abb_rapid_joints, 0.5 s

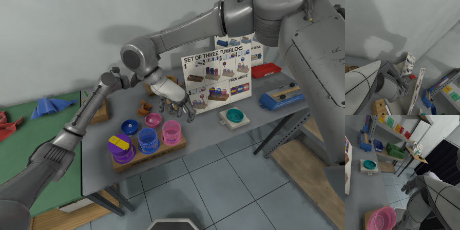R joints 108 24 -103 83 -62 103 6, 496 -11 208, -1 0 -100, -42 -91 1, 93, tips 10 -3 134, 26 106 136, 7 106 135, -11 44 71. L joints 37 29 -18 90 91 -45 39, 728 61 192, -17 -97 -18, -98 17 0, 0, tips 17 -44 134, 26 -55 135, 7 -55 135, -11 -45 65. Torso joints 731. Base. Camera 135 2 607, 66 0 -75, 0 -100 0
T_ROB_R: MoveAbsJ [107.6,23.7,-102.9,82.6,-61.6,102.7,5.6], vmax, fine, tool0;
T_ROB_R: g_MoveTo 93.2;
T_ROB_R: Set_thumb [9.8,-3.3,133.7];
T_ROB_R: Set_index [26.0,106.0,135.9];
T_ROB_R: Set_middle [6.9,106.1,135.2];
T_ROB_R: Set_ring [-10.7,43.6,71.2];
T_ROB_L: MoveAbsJ [36.6,28.9,-18.5,90.1,90.7,-45.3,38.8], vmax, fine, tool0;
T_ROB_L: g_MoveTo 0.0;
T_ROB_L: Set_thumb [17.4,-43.8,134.2];
T_ROB_L: Set_index [26.0,-54.7,135.2];
T_ROB_L: Set_middle [6.8,-55.1,134.6];
T_ROB_L: Set_ring [-10.7,-45.2,64.6];
Set_torso [731.1];
Set_base [0.0,0.0,0.0];

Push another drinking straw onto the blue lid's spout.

T_ROB_R: MoveAbsJ [107.6,24.0,-102.9,83.0,-61.7,102.5,5.5], vmax, fine, tool0;
T_ROB_R: g_MoveTo 93.3;
T_ROB_R: Set_thumb [9.5,-3.3,133.7];
T_ROB_R: Set_index [26.5,106.5,135.9];
T_ROB_R: Set_ring [-10.6,43.6,70.8];
T_ROB_L: MoveAbsJ [36.7,28.7,-18.7,90.2,90.3,-45.2,39.1], vmax, fine, tool0;
T_ROB_L: Set_thumb [17.4,-46.8,133.1];
T_ROB_L: Set_index [25.3,-52.4,134.3];
T_ROB_L: Set_middle [6.8,-54.1,134.6];
T_ROB_L: Set_ring [-10.7,-44.2,65.0];
Set_base [0.6,11.4,-1.3];
